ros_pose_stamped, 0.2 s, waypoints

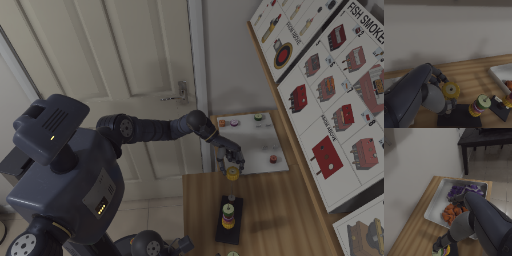R 540 -147 1177, 57 51 -64, 44 -85 -28, 96, tips 15 -12 123, 21 106 124, 4 106 125, -13 107 122, -28 104 102. L 488 241 1101, 23 -57 -79, -93 -37 0, 23, tips 14 -21 124, 14 -73 125, 7 -45 62, -11 -43 56, -22 -42 51. Base. Camera 594 -372 1967, -25 65 -72, 96 28 -8
right_pose: {position: {x: 0.5403, y: -0.1475, z: 1.1768}, orientation: {x: -0.892, y: -0.159, z: -0.360, w: 0.223}}
right_gripper: {position: 0.0960}
right_thumb: {thumb_x: 0.0149, thumb_y: -0.0120, thumb_z: 0.1231}
right_index: {index_x: 0.0211, index_y: 0.1056, index_z: 0.1242}
right_middle: {middle_x: 0.0039, middle_y: 0.1062, middle_z: 0.1253}
right_ring: {ring_x: -0.0125, ring_y: 0.1067, ring_z: 0.1216}
right_little: {little_x: -0.0282, little_y: 0.1044, little_z: 0.1022}
left_pose: {position: {x: 0.4883, y: 0.2413, z: 1.1009}, orientation: {x: 0.783, y: -0.529, z: 0.271, w: 0.182}}
left_gripper: {position: 0.0226}
left_thumb: {thumb_x: 0.0143, thumb_y: -0.0213, thumb_z: 0.1240}
left_index: {index_x: 0.0144, index_y: -0.0733, index_z: 0.1250}
left_middle: {middle_x: 0.0065, middle_y: -0.0446, middle_z: 0.0625}
left_ring: {ring_x: -0.0105, ring_y: -0.0428, ring_z: 0.0556}
left_little: {little_x: -0.0219, little_y: -0.0415, little_z: 0.0511}
base: {forward: 0.0000, left: 0.0000, turn_left: 0.000}

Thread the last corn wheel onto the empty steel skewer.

right_pose: {position: {x: 0.5401, y: -0.1473, z: 1.1768}, orientation: {x: -0.892, y: -0.159, z: -0.360, w: 0.223}}
left_pose: {position: {x: 0.4867, y: 0.2414, z: 1.0866}, orientation: {x: 0.784, y: -0.528, z: 0.272, w: 0.182}}
left_gripper: {position: 0.0074}
left_thumb: {thumb_x: 0.0153, thumb_y: -0.0372, thumb_z: 0.1203}
left_index: {index_x: 0.0166, index_y: -0.0571, index_z: 0.1217}
left_middle: {middle_x: 0.0065, middle_y: -0.0446, middle_z: 0.0624}
left_ring: {ring_x: -0.0108, ring_y: -0.0431, ring_z: 0.0552}
left_little: {little_x: -0.0212, little_y: -0.0410, little_z: 0.0515}
base: {forward: 0.0000, left: 0.0001, turn_left: 0.000}
